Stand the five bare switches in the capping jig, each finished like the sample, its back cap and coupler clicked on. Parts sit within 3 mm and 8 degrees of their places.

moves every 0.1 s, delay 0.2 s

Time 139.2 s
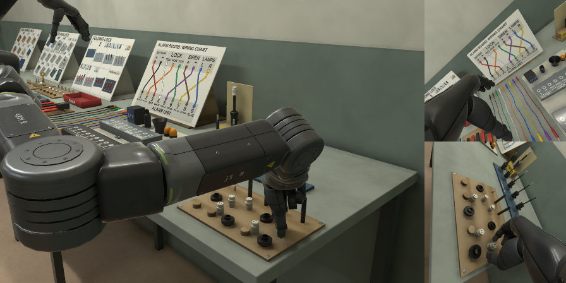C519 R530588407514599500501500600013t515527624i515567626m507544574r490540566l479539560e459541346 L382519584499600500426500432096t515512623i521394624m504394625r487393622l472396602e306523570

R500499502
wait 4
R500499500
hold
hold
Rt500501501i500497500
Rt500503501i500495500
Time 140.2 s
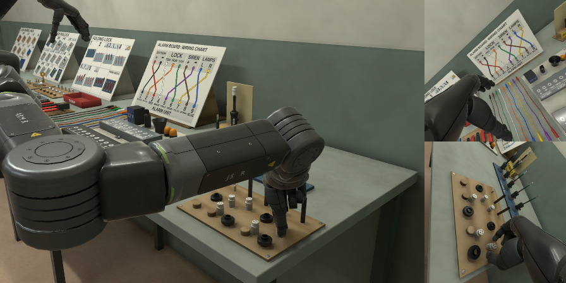C519 R530588408514599500501500600013t515527624i515567626m507544574r490540566l479539560e459541346 L382519584499600500426500432096t515512623i521394624m504394625r487393622l472396602e306523570

Rt499504500i500495500
Rt500506500i501494500
Rt500506500i501494500
Ri501494500
Rt500502499i500498499
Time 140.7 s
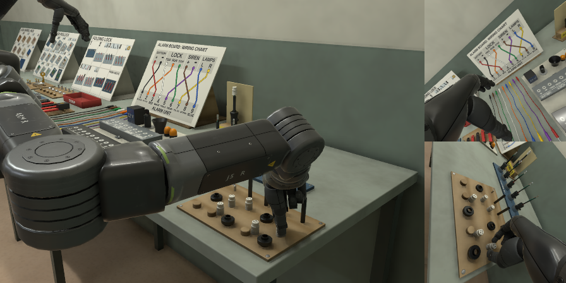C519 R530588408514599500501500600007t515531625i515562626m507544574r490540566l479539560e459541346 L382519584499600500426500432096t515512623i521394624m504394625r487393622l472396602e306523570

R500499500t500506498i500494498m500500499r500500499l500500499
Rt501510496i501490496m500500497r500500497l500500497
Rt501511497
Ri502490497m500500497r500500497l501500497
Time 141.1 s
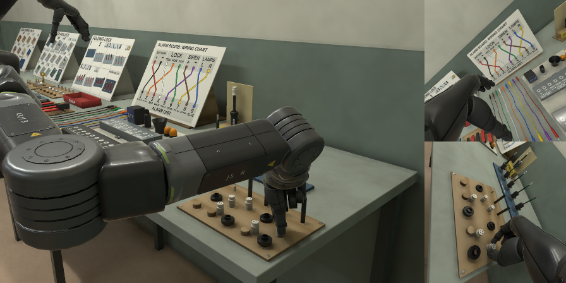C519 R530588408514599500501500600003t515533625i516559626m507544574r490540566l479539560e459541346 L382519584499600500426500432096t515512623i521394624m504394625r487393622l472396602e306523570

Rm500500497r500500497l501501498
Rm500500497l501501498
Rm500500497r500500497l500500498
hold
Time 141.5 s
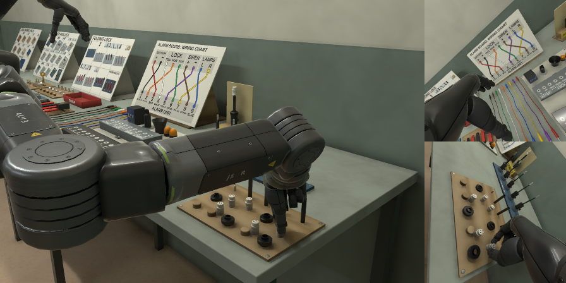C519 R530588408514599500501500600002t515534624i516558625m507544570r490540562l479540556e459541346 L382519584499600500426500432096t515512623i521394624m504394625r487393622l472396602e306523570

Rm500500497r500501497l500500498
R499494500
R499485500m500500497r500501498l500501498
R499473500
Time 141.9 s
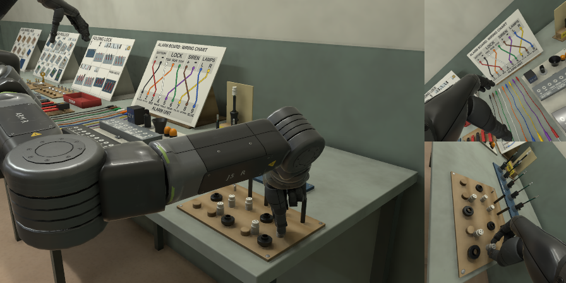C519 R530588408514599500501500600002t515534624i516558626m507544566r490540558l479540553e459541346 L382519584499600500426500432096t515512623i521394624m504394625r487393622l472396602e306523570

R499463501
R497460507500501500500m500501499r500501499l500501499
R494465517500503500500
R491473529500505500500
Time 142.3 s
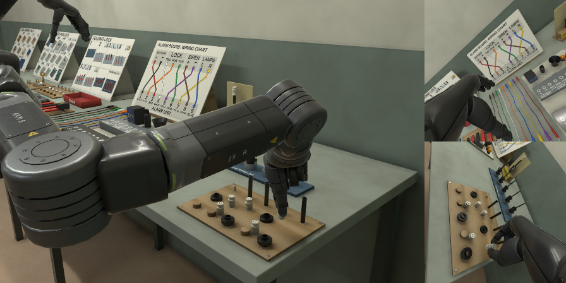C519 R530577408514599500501500600002t515534624i516558626m507544564r490541557l478541552e460540346 L382519584499600500426500432096t515512623i521394624m504394625r487393622l472396602e306523570

R489482538499506500500r499502499
R488487543500507500500
R487489544500507500500
R487488543500507500500
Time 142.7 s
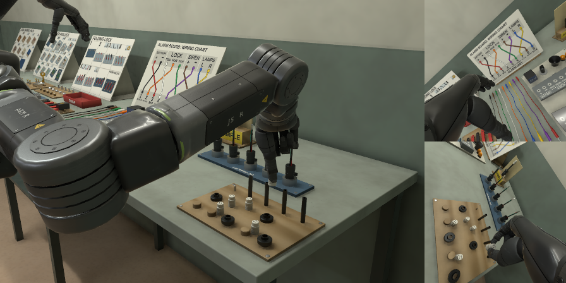C519 R527567420514599498509501600002t515534624i516558626m507545563r490543556l478542551e463538348 L382519584499600500426500432096t515512623i521394624m504394625r487393622l472396602e306523570

R488489541500507500500
R488489542501508500500
R488489543501508500500e517483518
R487488544501507500500
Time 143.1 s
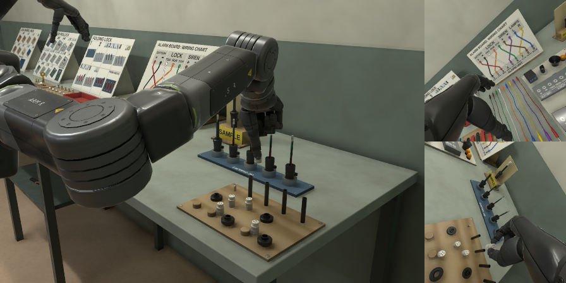C519 R522563438514599497519501598002t515534624i516558626m507545563r490543556l478542551e469533353 L382519584499600500426500432096t515512623i521394624m504394625r487393622l472396602e306523570

R487489543500507500500
R487491543500508500500
R487490544500508499500e516474530 Le500500501
R487490544501507499500
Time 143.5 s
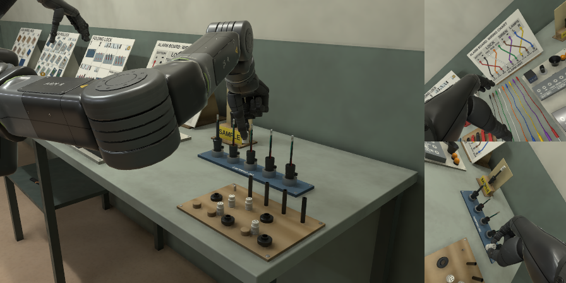C519 R517559456513599495529501596002t515534624i516558626m507545563r490543556l478542551e476526362 L382519584499600500426499432096t515512623i521394624m504394625r487393622l472396602e305522570

R487489544501507500500
R487492543500507500500e513477539
R488491543500507500500t502510497
R488490542500508500500
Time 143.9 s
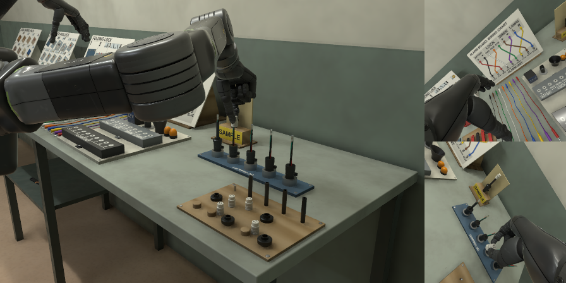C519 R512555474513599494539500592002t515534624i516558626m507545563r490543556l478542551e483516376 L382519584499600500426499432096t515512623i521394624m504394625r487393622l472396602e305522570

R488489542501508500500
R488491541501506499500
R488493541500504499500e501483543
R488498538
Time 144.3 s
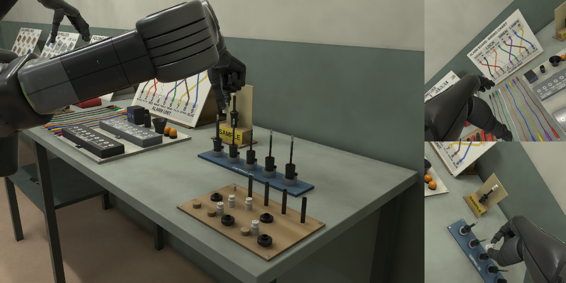C519 R507551492512599493549500587002t515534624i516558626m507545563r490543556l478542551e487507393 L382519584499600500426500432096t515512623i521394624m504394625r487393622l472396602e306523570

R491505531
R494511520501500500500
R497512508
R499509500
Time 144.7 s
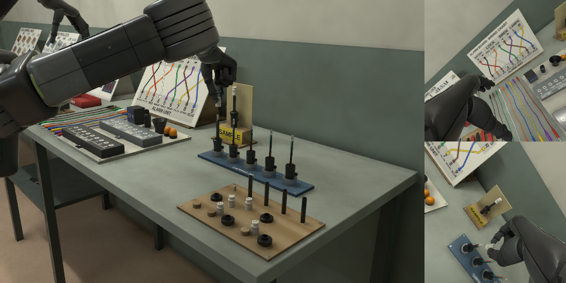C519 R503552507512599492551501586002t516534624i516558626m507545563r490543556l478542551e488503410 L382520584499600500426499432096t515512623i521394624m504394625r487393622l472396602e306523570

R500504498
hold
hold
hold
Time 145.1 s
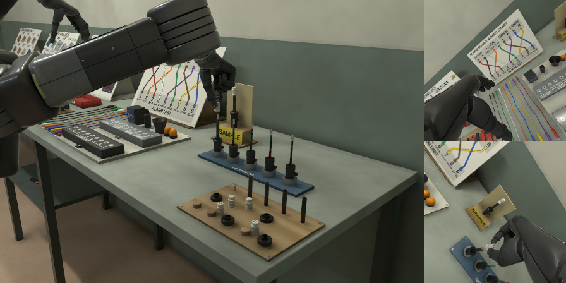C519 R503556508512599493551500586002t516534624i516558626m507545563r490543556l478542551e488504412 L382519584499600500426500432096t515512623i521394624m504394625r487393622l472396602e306523570

hold
R500500498
R500500497
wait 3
R500500499
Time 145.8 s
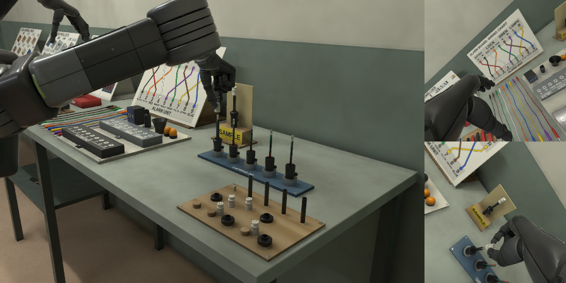C519 R503556508512599493551500586002t516534624i516558626m507545563r490543556l478542551e488504411 L382519584499600500426499432096t515512623i521394624m504394625r487393622l472396602e306523570

R501501499
R501503499499500501500
R501504499
R500505499
R500505499e500499501
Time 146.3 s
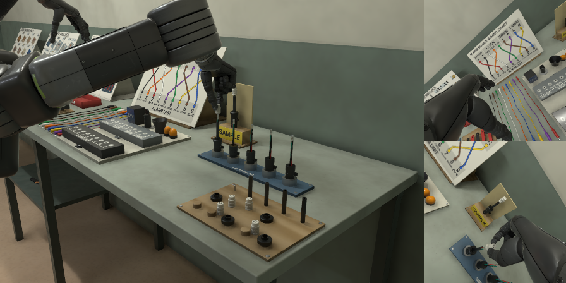C519 R503557508512599492551501586002t516534624i516558626m507545563r490543556l478542551e488505412 L382519584499600500426499432096t515512623i521394624m504394625r487393622l472396602e306523570

R500505499
R500504499
R500506499
R500504499
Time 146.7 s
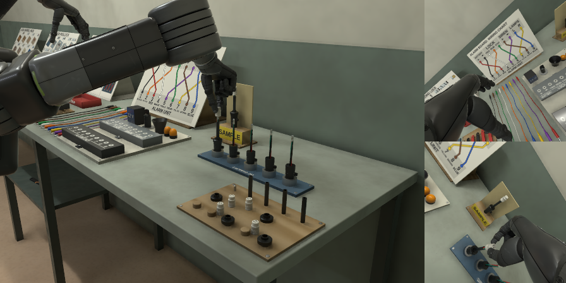C519 R504559508512599492551501586002t516534624i516558626m507545563r490543556l478542551e488505412 L382519584499600500426499432096t515512623i521394624m504394625r487393622l472396602e305522570

R499502499
hold
hold
R500499499
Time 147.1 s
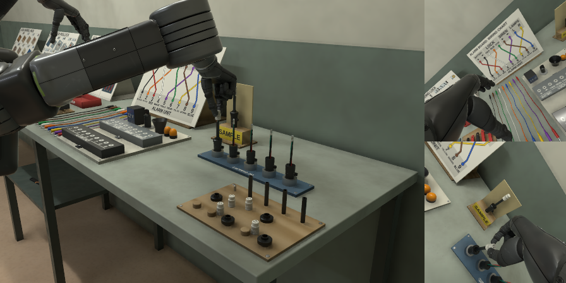C519 R503561508511599492551501586002t516534624i516558626m507545563r490543556l478542551e489506412 L382520584499600500426499432096t515512623i521394624m504394625r487393622l472396602e305522570

hold
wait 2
Rt503513496i502487496
Rt503514495i502487495
R500500499t503515495i502486495
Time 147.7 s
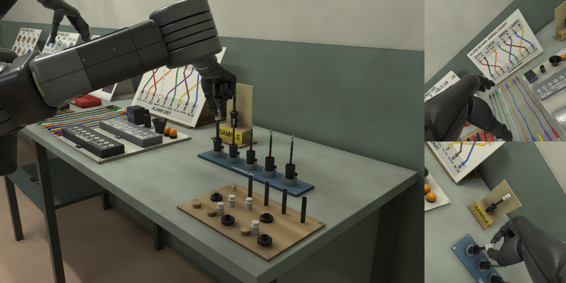C519 R503561508511599492551501586002t516534624i516558626m507545563r490543556l478542551e489506412 L382519584499600500426499432096t515512623i521394624m504394625r487393622l472396602e305522570

R500501499t501513496i501488496
R500501499t500508498i500492498
R500502499t500506499i500494498r500500501
R500503498m500500501l501500501
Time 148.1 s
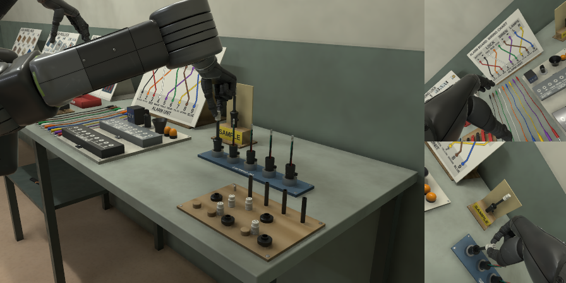C519 R503562508512599492551501586002t517535624i516558626m507545563r490543556l478542551e489506412 L382519584499600500426499432096t515512623i521394624m504394625r487393622l472396602e305522570

R499503498t500509498i501492497
R499504498t501511497i502490497
Rt501512496i502489496m500500499
R500504499500500500500t501513496i502487496r500500499l500500499
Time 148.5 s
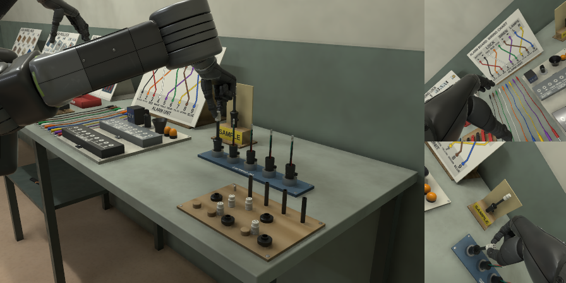C519 R503562508512599492551501586002t516534625i516558626m507545564r490543557l478542552e489506412 L382519584499600500426499432096t515512623i521394624m504394625r487393622l472396602e305522570

Rt501513495i502485494
Rt501514495
hold
hold
hold
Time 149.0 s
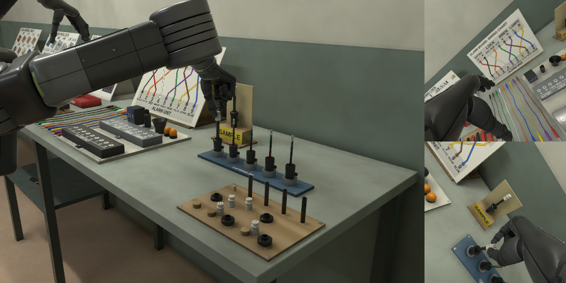C519 R503562509512599492551500586002t516535624i516557625m507545563r490543556l478542551e489506413 L382520584499600500426499432096t515512623i521394624m504394625r487393622l472396602e305522570

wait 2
R500502498
R500501498
R501500498
R501499498
R500497498
hold
R500496498t500512496i502488496
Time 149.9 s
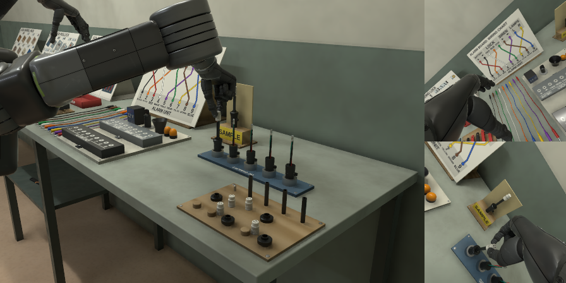C519 R503562508512599492551501586001t516535624i516557625m507545563r490543556l478542551e489506412 L382520584499600500426499432096t515512623i521394624m504394625r487393622l472396602e305522570

Rt499508498i501493498
Rt499506498i501494498m500500501
R500498499r500500501l501499501
hold
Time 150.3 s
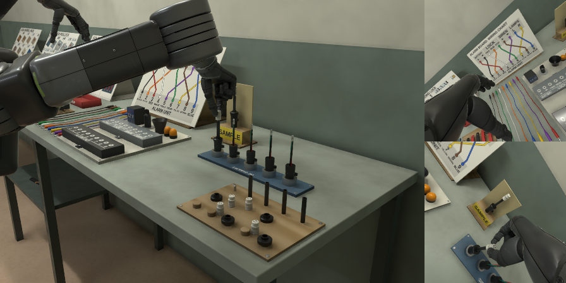C519 R503561508512599492551501586002t516535624i516557625m507545563r490543556l478542551e489506412 L382519584499600500426499432096t515512623i521394624m504394625r487393622l472396602e305522570

Rt501507498m499499501
hold
hold
R499500499
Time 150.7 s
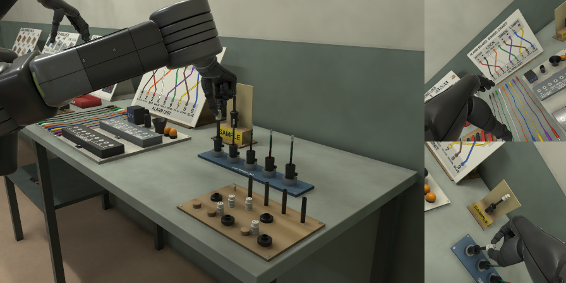C519 R504561508512599492551501586002t515534624i516557625m507545564r490543557l479541552e489506412 L382519584499600500426499432096t515512623i521394624m504394625r487393622l472396602e305522570

hold
R499501499
R499501499
R499501499
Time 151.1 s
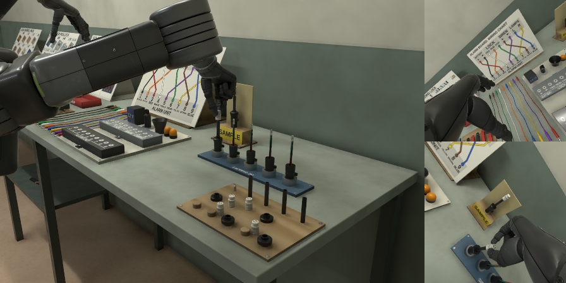C519 R503561508512599492551501586002t515534624i516557625m506544564r490543557l479541552e489506412 L382519584499600500426499432096t515512623i521394624m504394625r487393622l472396602e305522570

R499500499
hold
hold
hold
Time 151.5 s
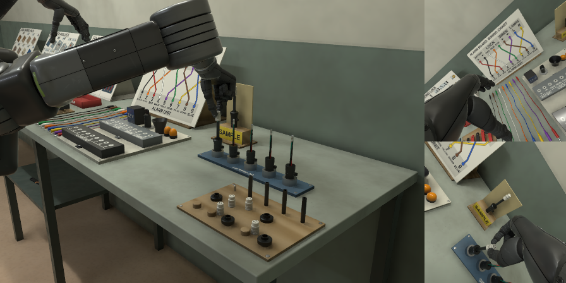C519 R503562508512599492551501586002t515534624i516557625m506544564r490543557l479541552e489506412 L382519584499600500426499432096t515512623i521394624m504394625r487393622l472396602e305522570

Rt500504499i500497499
Rt499500500i500499500
Rt500499500i500501500
Rt500498500i500501500
Rt501498500i500502500
Rt500497500i499503500
Rt500492500i499509500m500499503r500500502l500499502
Rt500491500i500512500m500498504r500500504l501498503
Rt500493500i500509500m500500507r500498506l500499505
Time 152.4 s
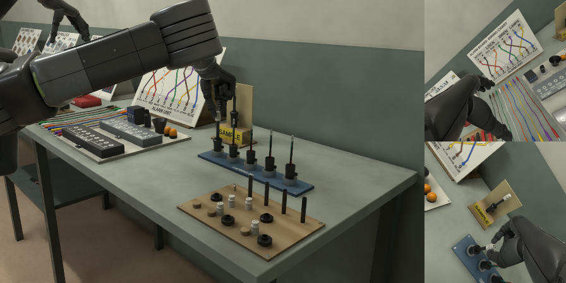C519 R503562508512599492551501586008t515530624i515561626m506544565r490543557l479541552e489506412 L382519584499600500426499432096t515512623i521394624m504394625r487393622l472396602e305522570

Ri500505500r500499504
Rl500499503
Rm500500502r500500502l500500502
Rm500500502
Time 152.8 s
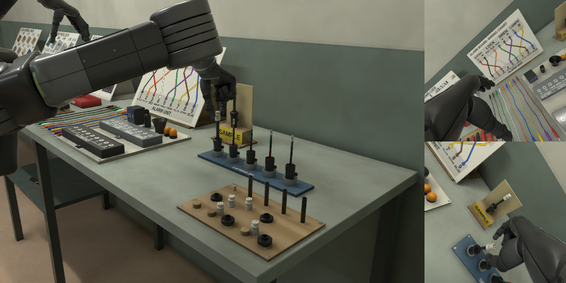C519 R503562508512599492551501586021t515522624i515572626m506544572r490541563l478539557e489506412 L382519584499600500426499432096t515512623i521394624m504394625r487393622l472396602e305522570

Rm500500502l500500502
Rr500499501
hold
Rr500499501
R500497499
R500493499
R500490499
R500490498
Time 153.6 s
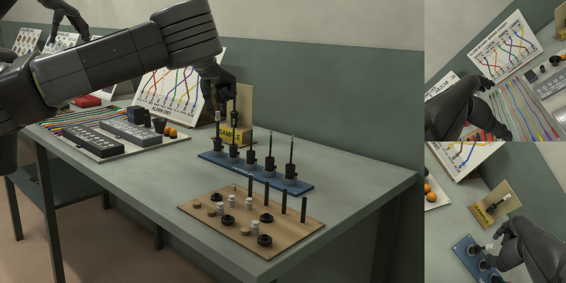C519 R503561508512599492551501586021t515522624i515572626m506543574r490540566l478539560e489506412 L382519584499600500426499432096t515512623i521394624m504394625r487393622l472396602e305522570

R500491498
R500493498
R500495499
R500497499
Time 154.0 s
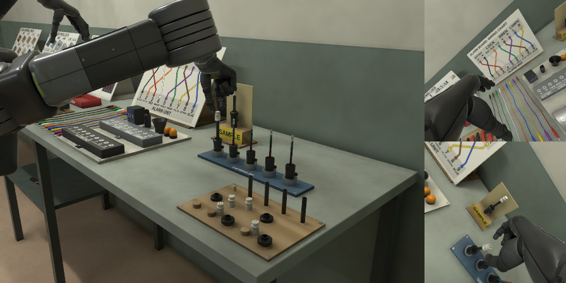C519 R503558508512599492551501586021t515522624i515572626m506543574r490540566l478539560e489505412 L382519584499600500426499432096t515512623i521394624m504394625r487393622l472396602e305522570

hold
hold
R500490498
R500483494e497492495
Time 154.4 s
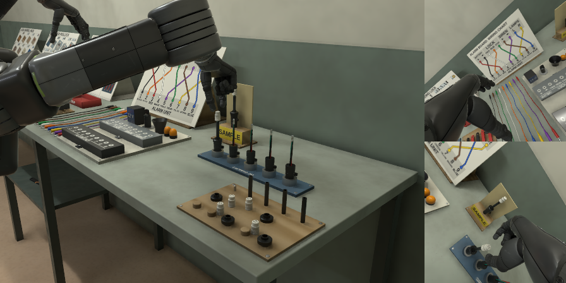C519 R503557508512599492551501586021t515522624i515572626m506543574r490540566l478539560e488505412 L382519584499600500426499432096t515512623i521394624m504394625r487393622l472396602e305522570

R501484480502500503500
R502492464503500506500
R504499454504500506500
R504503452504500505500
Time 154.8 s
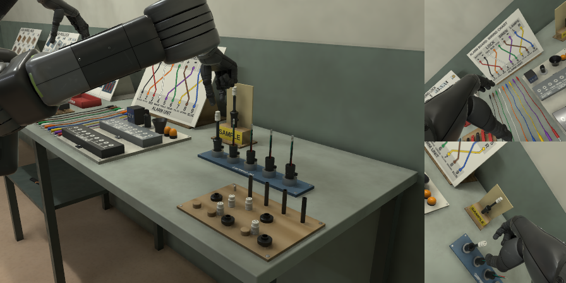C519 R503552503509599493551501586021t515522624i515572626m506543574r490540566l478539560e488503408 L382520584499600500426499432096t515512623i521394624m504394625r487393622l472396602e305522570

R503507454503500505500
R503509455502500504500
R502511455501500504500
R502512454501500504500
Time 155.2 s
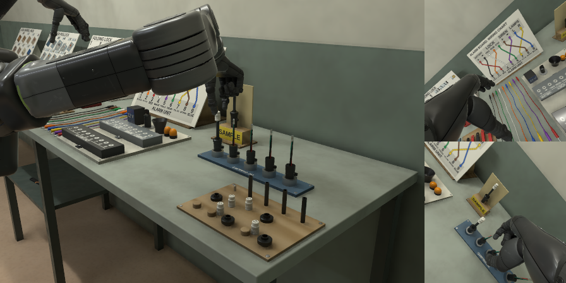C519 R504554485502600499551500586021t515522624i515572626m506543574r490540566l478539560e487511388 L382519584499600500426500432096t515512623i521394624m504394625r487393622l472396602e305522570

R501511455501500503500
R502510455502500503500
R502509457502500503500
R503510457502500504500
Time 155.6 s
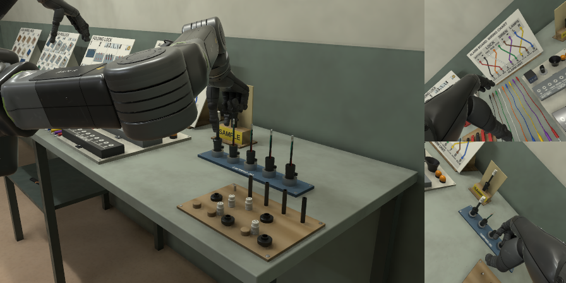C519 R505559466498600501551500586021t515522624i515572626m506543574r490540566l478539560e481521370 L382519584499600500426499432096t515512623i521394624m504394625r487393622l472396602e305522570

R502510457501500503500
R502510456501500503500e474527472
R502510456502500503500 Le500500500
R502510457502500503500e472527478
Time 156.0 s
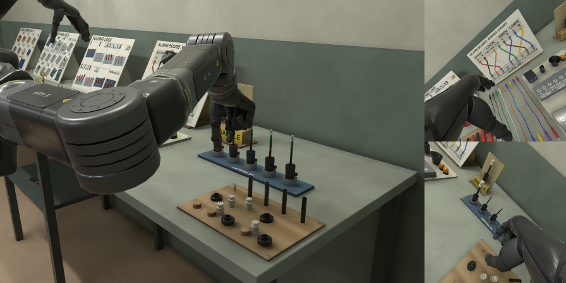C519 R506564448493600504551500586021t515522624i515572626m506543574r490540566l478539560e471530356 L382519584499600500426499432096t515512623i521394624m504394625r487393622l472396602e305522570

R501509457502500503500
R500511458501500504500
R502510458501500503500e474521486
R502515461501500503500 Le498497499
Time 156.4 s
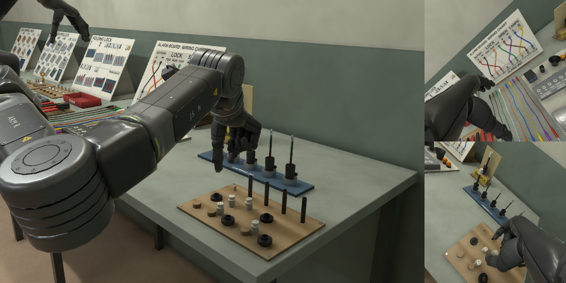C519 R506568431489599507551499586021t515522624i515572626m506543574r490540566l478539560e459541346 L382519584499600500426499432096t515512623i521394624m504394625r487393622l472396602e306523570

R502525474e481514492
R502535488
R501538497
R501532500500500500500e495504499
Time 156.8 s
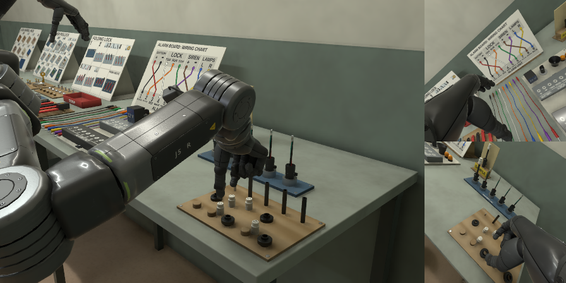C519 R507577417486599509551500586021t515522624i515572626m506543574r490540566l478539560e449549341 L382519583499600500426500432096t515512623i521394624m504394625r487393622l472396602e305522570

R500524500
R500515500
R499508500
hold
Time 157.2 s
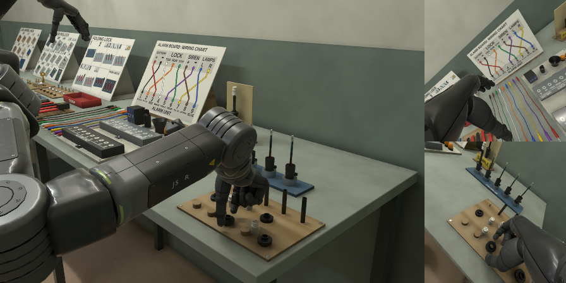C519 R507589417485599509551500586021t515522624i515572626m506543574r490540566l478539560e446550340 L382519584499600500426500432096t515512623i521394624m504394625r487393622l472396602e305522570

hold
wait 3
R500499502
hold
hold
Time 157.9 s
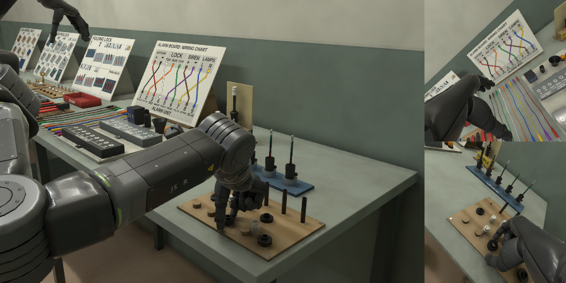C519 R507591417485599509551500586021t515522624i515572626m506543574r490540566l478539560e446551340 L382519584499600500426500432096t515512623i521394624m504394625r487393622l472396602e305522570

hold
Rt500505500i500494500
hold
Rt500505500i500494500
Rt500505500i500494500
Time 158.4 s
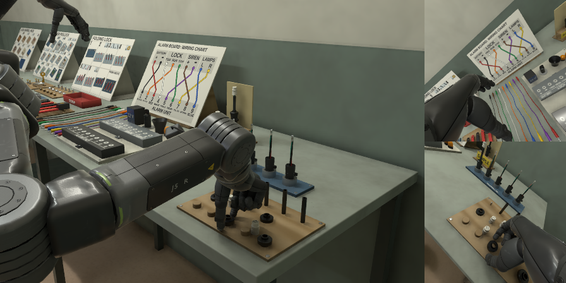C519 R507591417486599509551500586020t515523625i515571626m506543574r490540566l478539560e446550340 L382519584499600500426500432096t515512623i521394624m504394625r487393622l472396602e305522570

Rt500504500i500494500
Rt500501499i500497499
Rt500505499i500494498m500500499r500500499l501501499
Rt501510497i501490497m500500497r500500497l501500497
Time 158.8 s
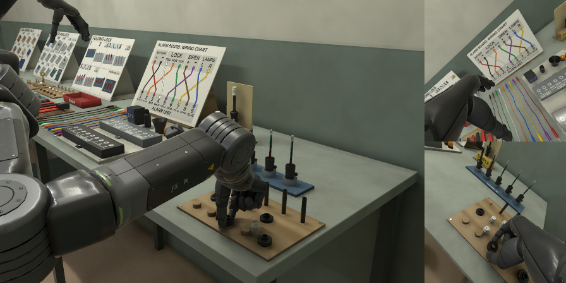C519 R507591417486599509551500586012t515527625i515565626m506543574r490540566l478539560e446550340 L382519584499600500426500432096t515512623i521394624m504394625r487393622l472396602e305522570

Rt501513497i502489497l501500497
Rm500500497r500500497l501500497
Rt501513497i502489497m500500497r500500497l501500497
Rm500500497
